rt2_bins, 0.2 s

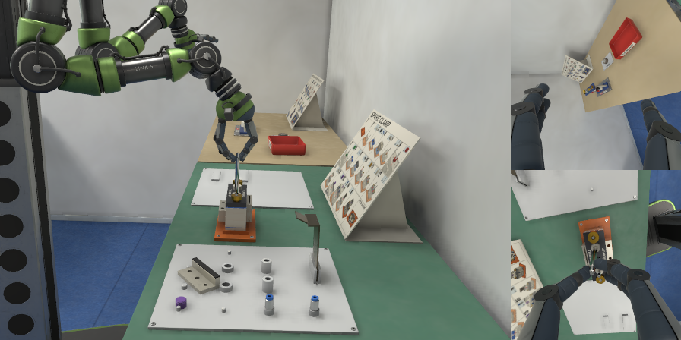R 420 -227 997, 5 1 -100, -94 32 -4, 9, tips 0 -13 146, 12 6 146, -12 19 146. L 468 491 1189, 71 50 -50, -41 -28 -87, 126, tips 0 75 145, 12 -74 147, -12 -74 147. Base. Camera 160 -1295 1282, 27 92 -28, 96 -27 4

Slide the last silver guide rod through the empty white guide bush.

0 128 128 126 128 128 128 255 128 128 128 128 128 128 128 128 128 128 128 128 128 128 128 0 128 128 128 128 128 128 128 128 128 128 128 128
